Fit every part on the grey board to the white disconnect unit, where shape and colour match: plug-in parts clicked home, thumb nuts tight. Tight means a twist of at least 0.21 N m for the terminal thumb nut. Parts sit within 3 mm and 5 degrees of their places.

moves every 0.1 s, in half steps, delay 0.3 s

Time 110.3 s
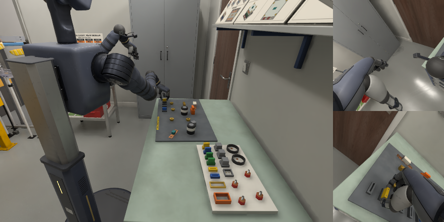C527 R496631564500600501600500502015t515525625i515567626m507543574r490540566l478539559e475587482 L438556573500600500461500408096t515512623i521394624m504394625r487393622l472396602e369561540

Rt502519495i503483495
Rm500500497r500500497l501500497
Rt501518495m500500497r500500497l501501497
Rm500500497
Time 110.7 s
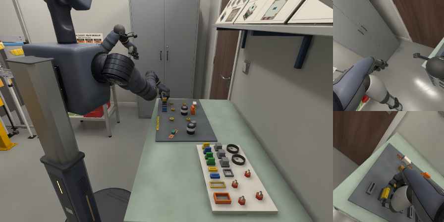C527 R496631564500600500600500502013t515525624i515565625m507543572r490540564l479539557e475587482 L438556573500600500461500408096t515512623i521394624m504394625r487393622l472396602e369561540

Rm500500497r500500497l500500498
Rm500500497r500500497l500500498
R500496500
R500478500m500500497r500501498
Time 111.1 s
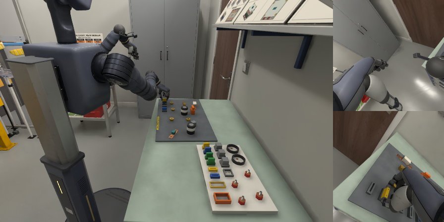C527 R496631564500600500600500502013t515526624i516565625m507543569r490540561l480540554e475587482 L438556573500600500461500408096t515512623i521394624m504394625r487393622l472396602e369561540

R500460500t502517496m500500497l500501499
R500454500
R500460500m500501498r499501499
R500476500
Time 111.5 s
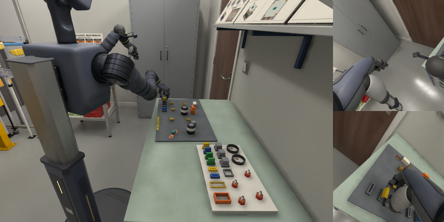C527 R496626564500600501600500502013t515526624i516565625m507543564r491540558l479540552e476586483 L438556573500600500461500408096t515512623i521394624m504394625r487393622l472396602e369561540

Rm500501499r499501499l500501499
hold
hold
R514486489r500502499
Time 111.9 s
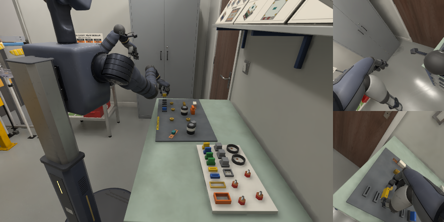C527 R496621564500600501600500502013t515526624i516565625m507544563r490541557l479541552e477585483 L438556573500600500461500408096t515512623i521394624m504394625r487393622l472396602e369561540

R532472477
R557476460
R577486446
R586494440e563518449
R586498440e561514447
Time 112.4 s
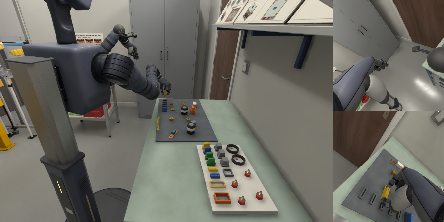C527 R500618562500600501600500502013t515526624i516565625m507545562r490543556l478542551e480586482 L438556573500600500461500408096t515512623i521394624m504394625r487393622l472396602e369561540

R584500443e555512448
R584500443498502500500
R584500441
R584500441
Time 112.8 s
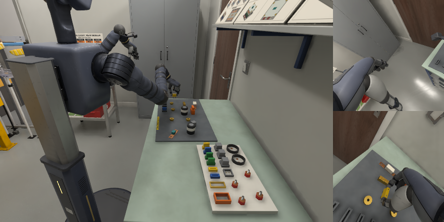C527 R518616550500600501600500502013t515526624i516565625m507545562r490543556l478542551e493590471 L438556573500600500461500408096t515512623i521394624m504394625r487393622l472396602e369561540

R581500435
R576498430
R568500423e541502429
R562500421e538500423
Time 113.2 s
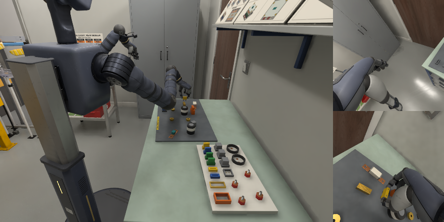C527 R536616537500600500600500501013t515526624i516565625m507545562r490543556l478542551e503591459 L438556573500600500461500408096t515512623i521394624m504394625r487393622l472396602e369561540

R554500414t503517495e533502418
R547500409500502500500
R540500404
R532500402
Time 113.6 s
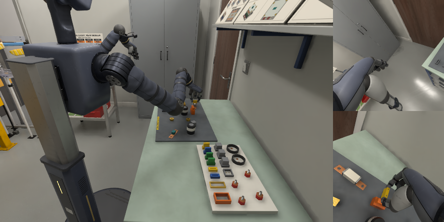C527 R552616520500600500600500501013t515526624i516565625m507545562r490543556l478542551e512592444 L438556573500600500461500408096t515512623i521394624m504394625r487393622l472396602e369561540

R523500400
R517500399
R512500398
R506500397
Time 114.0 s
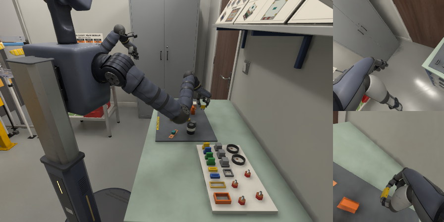C527 R561616499500600500600500500013t517527624i516565625m507545562r490543556l478542551e517592424 L438556573500600500461500408096t515512623i521394624m504394625r487393622l472396602e369561540

R500500398
R496500397500502500500
R492500398
R488500398e450498414
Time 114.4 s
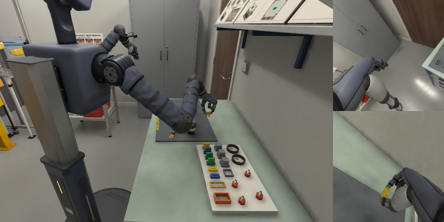C527 R564616474500600501600500500013t517527624i516565625m507545562r490543556l478542551e515589396 L438556573500600500461500408096t515512623i521394624m504394625r487393622l472396602e369561540

R486500397e441500420
R484502397e432504426
R484502397t500516495
R482500398
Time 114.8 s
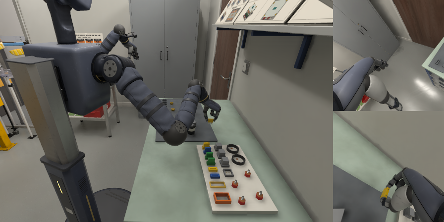C527 R562616454500600501600500499013t517527624i516565625m507545562r490543556l478542551e507589381 L438556573500600500461500408096t515512623i521394624m504394625r487393622l472396602e369561540

R482500398
R482502400e420492446
R482502400e421486450
R484500397e419488461
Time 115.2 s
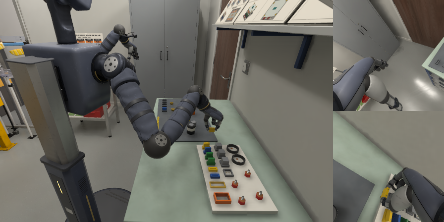C527 R559616431500600501600500499013t516527624i516565625m507545562r490543556l478542551e491590366 L438556573500600500461500408096t515512623i521394624m504394625r487393622l472396602e369561540

R484500399e415508482
R482504400500502500500e419514494
R483514403e425520505
R485524413e436514507
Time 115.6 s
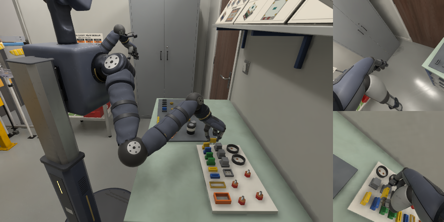C527 R555616409500600501600500499013t516526624i516565625m507545562r490543556l478542551e472588355 L438556573500600500461500408096t515512623i521394624m504394625r487393622l472396602e369561540

R488532439e454508505
R493536465
R497524484
hold
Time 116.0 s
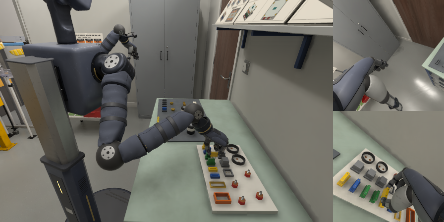C527 R551619388500600501600500498013t516526624i516565625m507545562r490543556l478542551e456592356 L438556573500600500461500408096t515512623i521394624m504394625r487393622l472396602e369561540

hold
hold
R500502502
R502504502
